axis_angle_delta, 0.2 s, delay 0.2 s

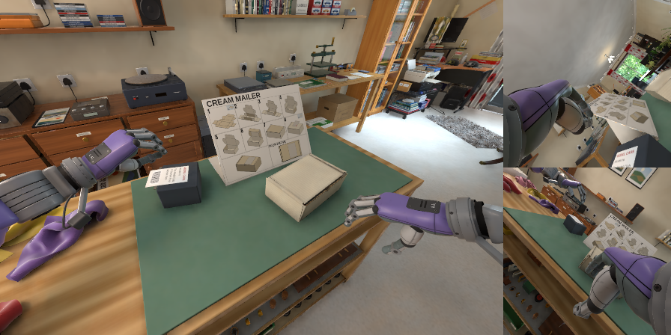R 412 -245 935, 16 18 -97, 65 72 24, 69, tips 15 5 124, 21 89 126, 4 89 125, -12 89 121. L 571 228 1032, 74 -41 -53, -29 52 -80, 0, tips 14 -43 122, 21 -56 125, 3 -56 125, -13 -60 122. Base. Head 0 38. Camera 183 1 1292, 79 0 -62, 0 -100 0

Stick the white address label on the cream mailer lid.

right position: 0.0 0.0 0.0; gripper: 6.8; thumb: 0.0 -0.1 0.0; index: 0.0 0.1 0.0; middle: 0.0 0.0 0.0; ring: 0.0 0.0 0.0
left position: 1.8 9.5 -4.5; rotation: 0.21 0.13 -0.97 15.3; gripper: 3.1; thumb: 0.1 1.9 0.3; index: 0.0 -1.4 0.0; middle: 0.1 -1.4 0.0; ring: 0.0 -1.0 0.0
base: 0.0 0.0 0.0
head: -0.1 0.0
